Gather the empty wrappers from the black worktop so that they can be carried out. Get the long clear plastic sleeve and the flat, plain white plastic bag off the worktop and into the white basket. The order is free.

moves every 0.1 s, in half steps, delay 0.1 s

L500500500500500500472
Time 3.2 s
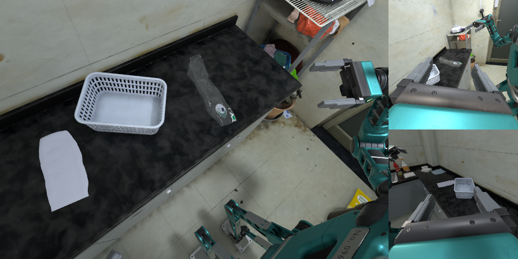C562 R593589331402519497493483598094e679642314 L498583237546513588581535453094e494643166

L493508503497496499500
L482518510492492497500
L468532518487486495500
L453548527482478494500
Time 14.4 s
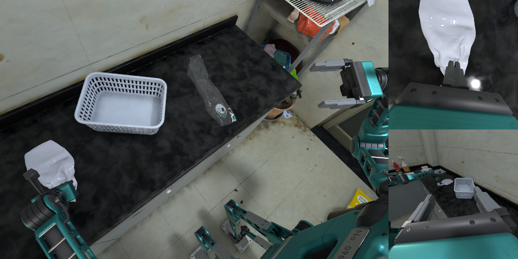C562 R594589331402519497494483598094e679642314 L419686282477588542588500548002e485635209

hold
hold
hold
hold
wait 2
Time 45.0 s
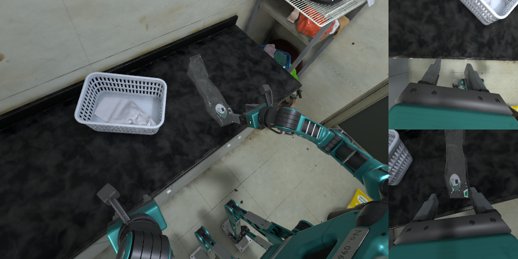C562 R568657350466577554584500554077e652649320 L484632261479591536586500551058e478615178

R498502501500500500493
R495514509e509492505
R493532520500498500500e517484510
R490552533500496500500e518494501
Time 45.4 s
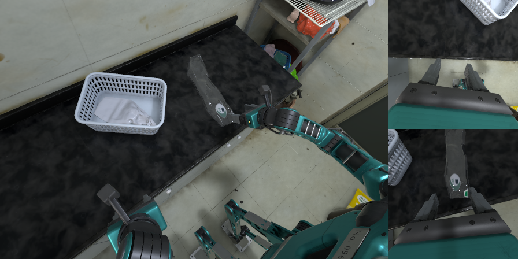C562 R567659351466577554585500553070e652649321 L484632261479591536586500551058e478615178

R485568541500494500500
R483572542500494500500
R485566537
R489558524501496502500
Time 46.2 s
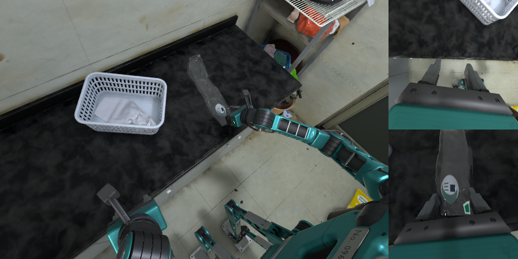C562 R562683364463576553582500558070e654651318 L484632261479591536586500551058e478615178

R498506501
R500504500499500498497
R499504498499500498509
R499504498498500501500
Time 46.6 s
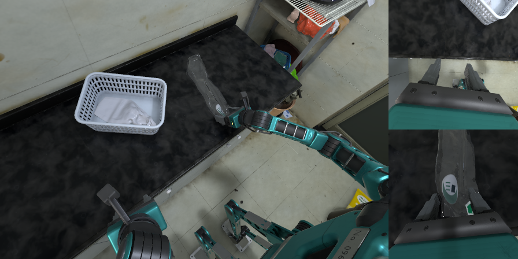C562 R562686364463576553582499558070e653652317 L484632261479591536586500551058e478615178

hold
hold
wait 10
R501504497498500501460
R501504497498500501490
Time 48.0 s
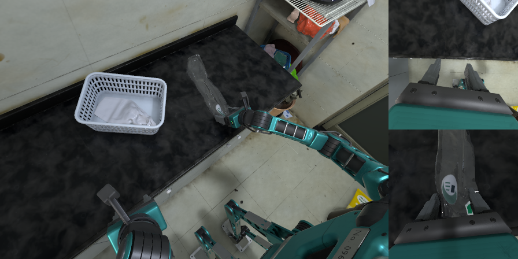C562 R562686364463576553582500558069e653652317 L484632261479591536586500551058e478615178

R503504497497500499490
R503504497497500499490
R501504497498500501490
R500504496498500501490
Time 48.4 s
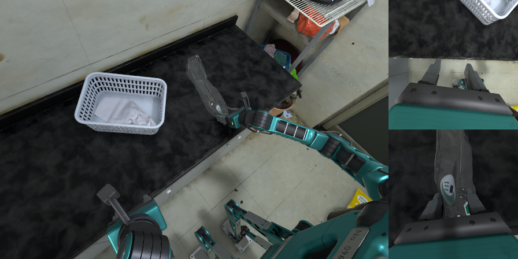C562 R562686364463576553582499558053e654652317 L484632261479591536586500551058e478615178

R502504495500500500490
R503504497500500500490
R501504497498500501490
R499504498497500499490
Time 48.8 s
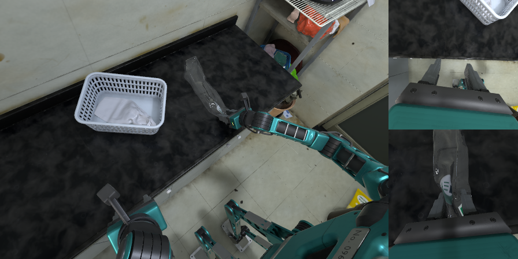C562 R563686363463576553582500558030e654652317 L484632261479591536586500551058e478615178

R499504498497500499490
R501504497498500501490
R502504499498500501490
R500506500499500498493
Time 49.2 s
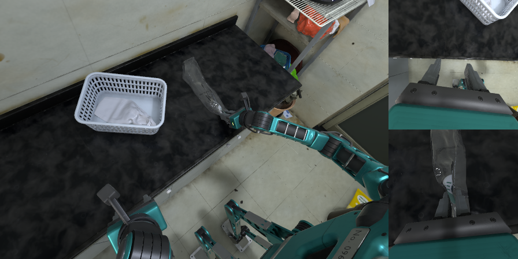C562 R563686363463576553582500558014e654652317 L484632261479591536586500551058e478615178

R501508502499500498495
hold
hold
hold
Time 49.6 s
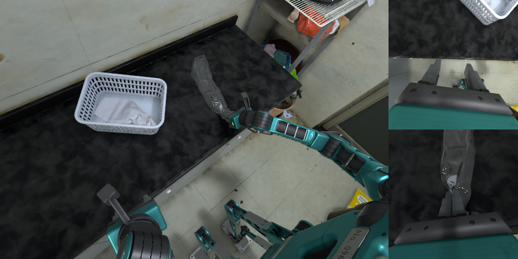C562 R563686363462576553581500558006e654652317 L484632261479591536586500551058e478615178

R501506497497500499490
hold
hold
hold
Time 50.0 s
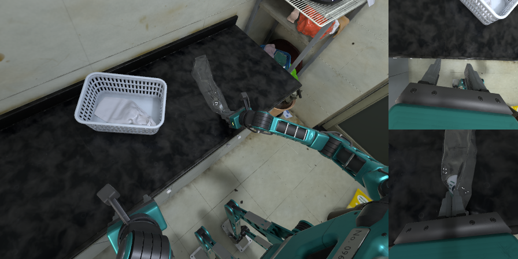C562 R562686363462576553581500558005e654652317 L484632261479591536586500551058e478615178

hold
hold
hold
hold
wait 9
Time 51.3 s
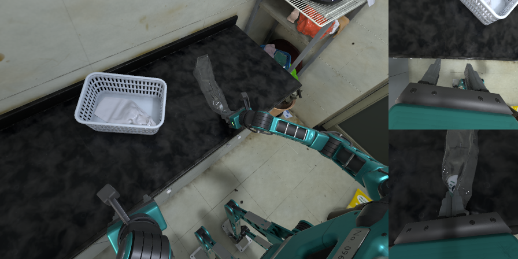C562 R562686363462576553581500558005e654652317 L484632261479591536586500551058e478615178

hold
hold
R502504499
hold
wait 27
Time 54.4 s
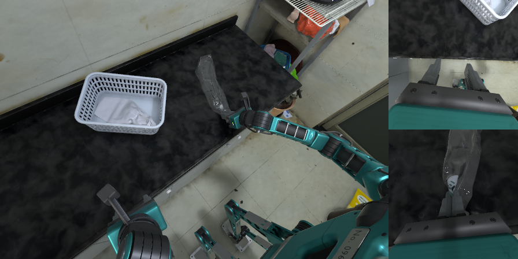C562 R563686363462576552581500558005e654652317 L484632261479591536586500551058e478615178

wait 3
R499486498
R494464496501498497500
R488434497502494499500
R483416496501490497500
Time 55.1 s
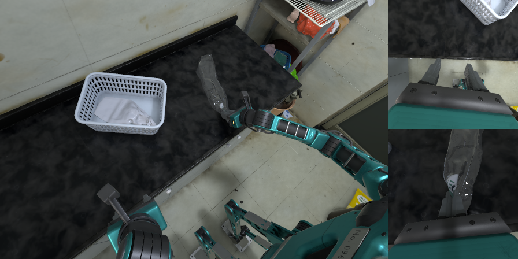C562 R562682363463577552581499559005e653651318 L484632261479591536586500551058e478615178

R483404496501490497500
R480400493501490497500
R480400493501490497500
R481400495501490497500
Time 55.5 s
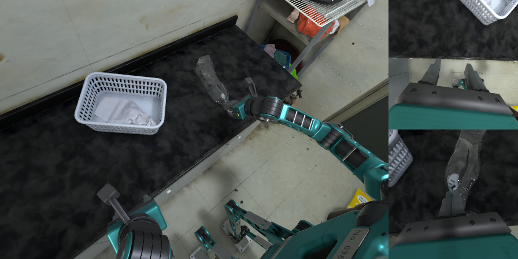C562 R558662362460577550576498564005e648645324 L484632261479591536586500551058e478615178

R481398495501490497500
R480400493501490497500
R480400493501490497500
R481400495501490497500e465430530
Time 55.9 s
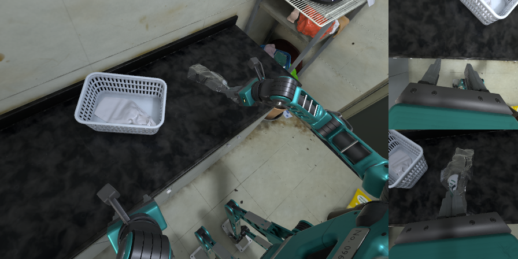C562 R554639360458577548571495570005e639636331 L484632261479591536586500551058e478615178

R481400495501490497500e466424527
R478400494501490497500e465424521
R469404489501488497500e459418515
R460408489502484495500
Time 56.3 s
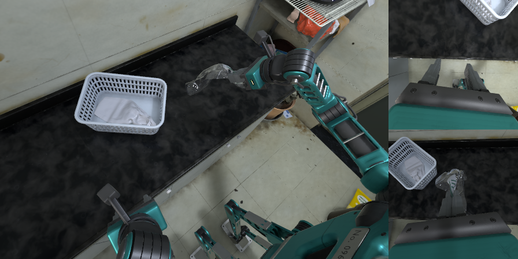C562 R549617359456578545565493575005e631620336 L484632261479591536586500551058e478616178

R445418484502480495500
R431430479502476495500
R418448476504474494500
R408466474504472494500
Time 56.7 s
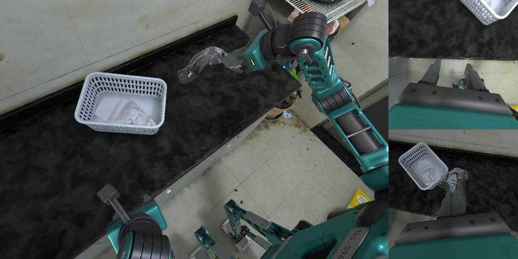C562 R538599355453579539553490584005e618604336 L484632261478591536586500551058e478616178

R403484471504470494500
R401494470504470494500
R403500471504472494500
R408502474504472494500
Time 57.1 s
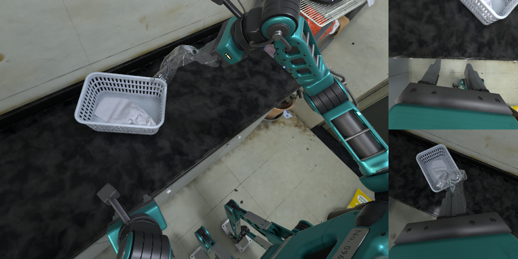C562 R517594349450582530533485593005e602594329 L484632261478591536586500551058e478616178

R429502480505478496500
R453502485504486498500
R475500493
R491502499500498500500
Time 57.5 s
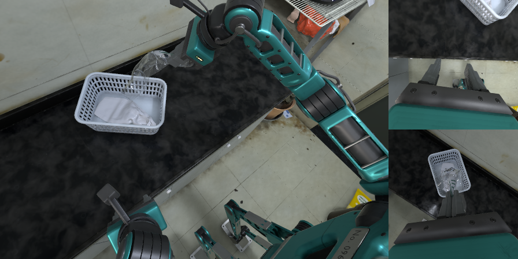C562 R501594344449583524516482597005e590587319 L484632261478591536586500551058e478616178

hold
hold
hold
hold
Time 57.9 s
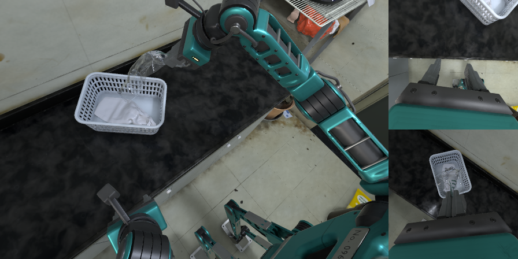C562 R500594344449583523515482597005e589587318 L484632261479591536586500551058e478616178

hold
hold
hold
hold
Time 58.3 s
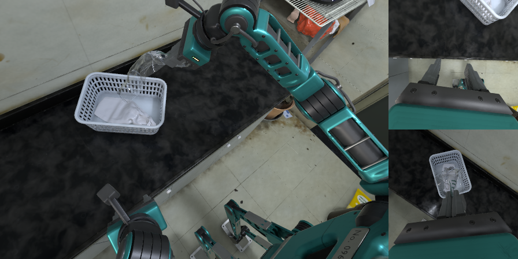C562 R500595344449583524515482597005e589587318 L484632261479591536586500551058e478616178

hold
hold
hold
hold
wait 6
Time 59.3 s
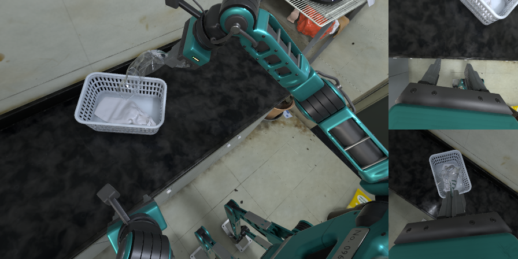C562 R500595344449583524515482597005e589587318 L484632261479591536586500551058e478616178

hold
hold
hold
hold
